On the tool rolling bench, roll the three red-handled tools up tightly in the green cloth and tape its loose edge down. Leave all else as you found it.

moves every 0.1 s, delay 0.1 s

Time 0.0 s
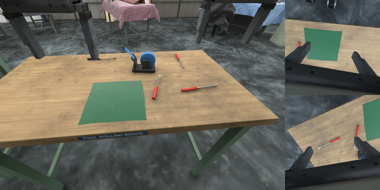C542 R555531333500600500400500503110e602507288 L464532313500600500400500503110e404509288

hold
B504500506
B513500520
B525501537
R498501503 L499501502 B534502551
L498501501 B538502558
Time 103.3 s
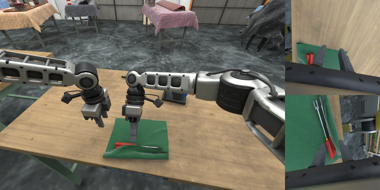C542 R499607305496583444493444417034e564545305 L467605320500600500509500600034e405522293

R527495495516500499500 L517500478
R525497495516500498500 L517500480
R519499495514499498500 L516500483
R514500495512499499500 L515500484
R512501495512500499500 L514501485
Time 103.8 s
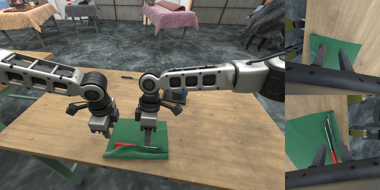C542 R511606303497595470493470405034e580536303 L476605309500600500508500600034e410522297

R511501494512500499500e512487497 L514502485
R510501493512500499500e509486497 L514503486
R508501492512500498500 L513503487
R506501492512500498500 L513503489
R504500492511500499500 L511502491
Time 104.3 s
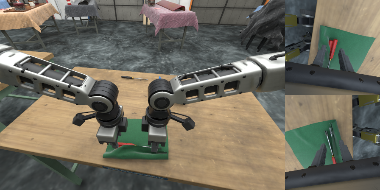C542 R516606299500600494492494400034e585530302 L483607302500600500508500600034e417522301

R503500495507500500500 L507501494
hold
hold
hold
hold
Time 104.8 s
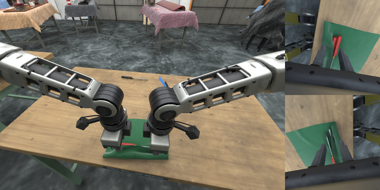C542 R516606298499600500492500400034e585529302 L485607300500600500508500600034e419523302

hold
R493506502496500500495 L497500501
R488511503492500500500 L495499501
R488512503491500501495 L494499501
R492510502492500501500 L494499501e497495497
R495509501495500501495 L495499501e497495497
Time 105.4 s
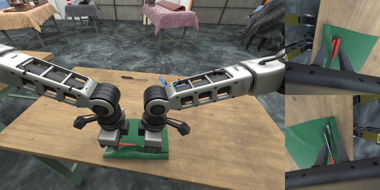C542 R512611299499599488492488401024e581534303 L483606301500600500508500600034e417522300

R498509500 L495498500e496498497
R499508500500500500500
R500507500 L499500500
R500506500
R500504500
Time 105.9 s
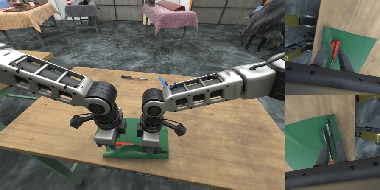C542 R511615299499599486492486401019e580537303 L481606301500600500508500600034e415521299

R500502500500500500503
hold
R500500500500500500495
hold
R500500500500500500495
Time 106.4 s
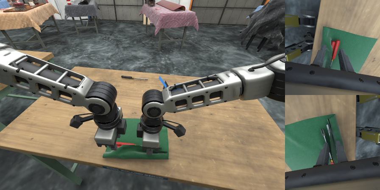C542 R511615299499599486492486401017e580537303 L481606301500600500508500600034e415521299

hold
R500500500500500500496
hold
R500500500500500500497
hold
